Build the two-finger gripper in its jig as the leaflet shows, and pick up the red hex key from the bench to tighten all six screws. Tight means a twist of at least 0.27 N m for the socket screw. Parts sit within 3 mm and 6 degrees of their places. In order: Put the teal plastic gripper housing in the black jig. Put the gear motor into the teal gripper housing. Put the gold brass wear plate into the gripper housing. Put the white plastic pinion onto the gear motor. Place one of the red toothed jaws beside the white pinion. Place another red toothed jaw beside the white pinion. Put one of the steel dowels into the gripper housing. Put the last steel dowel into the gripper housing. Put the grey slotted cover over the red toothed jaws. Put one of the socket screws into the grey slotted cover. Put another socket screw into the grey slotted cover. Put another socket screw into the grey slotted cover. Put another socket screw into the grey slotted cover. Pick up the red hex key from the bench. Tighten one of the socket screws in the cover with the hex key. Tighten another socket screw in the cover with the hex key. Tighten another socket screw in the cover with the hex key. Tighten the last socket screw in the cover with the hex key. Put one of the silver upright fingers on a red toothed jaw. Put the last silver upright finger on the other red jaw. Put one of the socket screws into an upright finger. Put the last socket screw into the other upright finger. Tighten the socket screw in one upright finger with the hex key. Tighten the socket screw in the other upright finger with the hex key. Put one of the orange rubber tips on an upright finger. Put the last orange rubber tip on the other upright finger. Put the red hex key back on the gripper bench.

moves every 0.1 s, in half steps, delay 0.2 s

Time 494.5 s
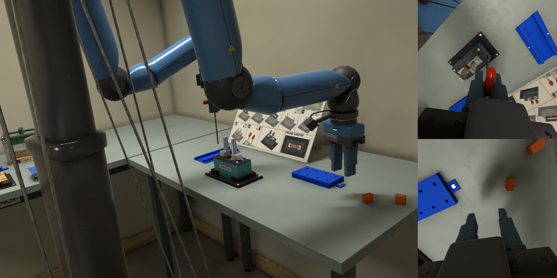C517 R580593461500600500532500405037e509524425 L499558530500600500518500598016e430524499

R531518474 L512502480500490500500
R529518478 L508502485
R524516482 L507502489
R517512486 L505502493
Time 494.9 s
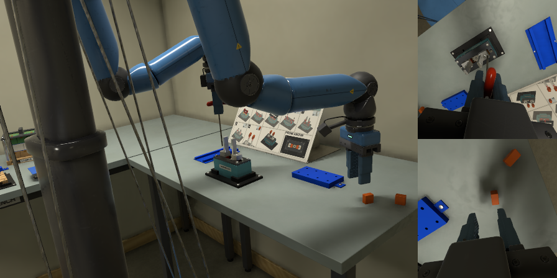C517 R586597456499600500524500403034e513523426 L502559526501600500507500600016e431524498

R511508491 L503500497
R505504496
hold
R500498500
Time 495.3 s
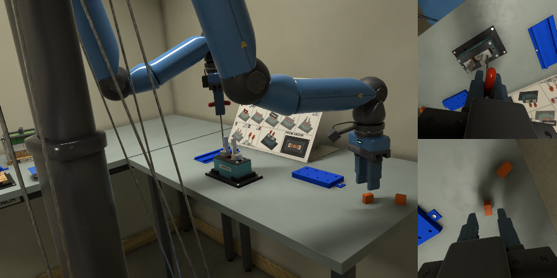C517 R589599454500600500524500403034e516523426 L503559525501600500508500600016e431524498

hold
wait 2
L500500497
hold
L502502499500502500500
